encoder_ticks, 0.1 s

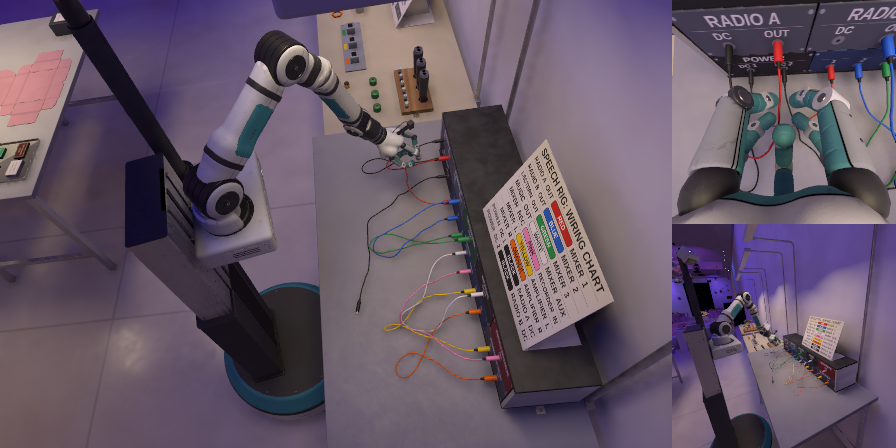R joints -29 47 110 -110 28 -69, 646 197 1011, 65 -15 -75, -72 -43 -54, 27, tips 0 -24 147, 23 -8 147, 11 15 146, 12 -17 93, -18 -6 147. Torso joints 876. Base. Camera 300 -763 2225, 3 54 -84, 96 -24 -13
1719,2584,3295,800,2371,1258,27,0,-24,147,23,-8,147,11,15,146,12,-17,93,-18,-6,147,876,0,0,2048

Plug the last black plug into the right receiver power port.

1687,2552,3359,913,2424,1279,27,0,-25,147,23,-8,147,11,15,146,12,-17,93,-17,-6,147,876,0,0,2048
